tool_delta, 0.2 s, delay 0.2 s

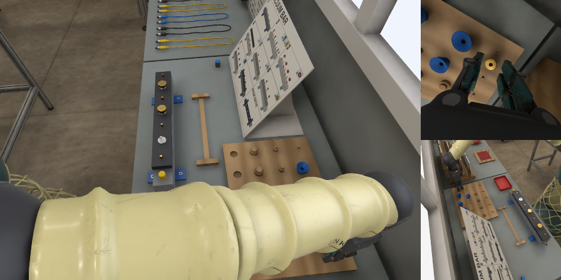R 247 622 179, 0 100 1, 27 1 -96, 38. Camera 668, -2 80 60, 100 3 0

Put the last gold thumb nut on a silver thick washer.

R501499507499500501500
